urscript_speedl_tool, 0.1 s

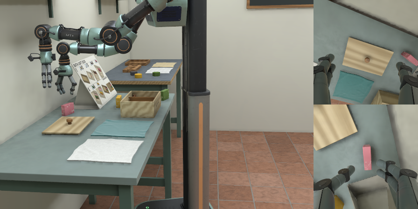R -500 432 2087, 1 100 0, -90 1 44, 45, tips 0 -32 145, 12 30 147, -12 31 147. L -521 331 1828, 0 100 0, -16 0 99, 126, tips 0 75 145, 12 -74 147, -12 -74 147. Base. Camera 563, -1 24 97, 100 2 0

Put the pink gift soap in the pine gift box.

speedl(in_tool([0.004, 0.010, 0.092, 0.00, 0.00, -0.03]), a=5) # right
rq_move(174) # right
set_thumb([0.000, 0.027, -0.011]) # right
set_index([0.000, -0.019, -0.012]) # right
set_middle([0.000, -0.019, -0.011]) # right
speedl(in_tool([0.000, 0.000, 0.000, 0.00, 0.00, 0.00]), a=5) # left
rq_move(0) # left
set_thumb([0.000, 0.000, 0.000]) # left
set_index([0.000, 0.000, 0.000]) # left
set_middle([0.000, 0.000, 0.000]) # left
set_base([0.000, 0.000, 0.00])
